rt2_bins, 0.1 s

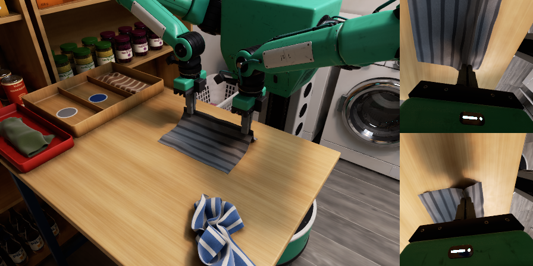R 371 -93 54, 0 0 -100, -99 -12 0, 2. L 349 107 56, 1 0 -100, -99 -11 -1, 3. Base. Camera 968 486 551, -60 -55 -58, -67 74 -1

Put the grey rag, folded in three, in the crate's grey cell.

0 132 127 137 128 128 129 255 131 128 137 128 128 129 242 128 128 128
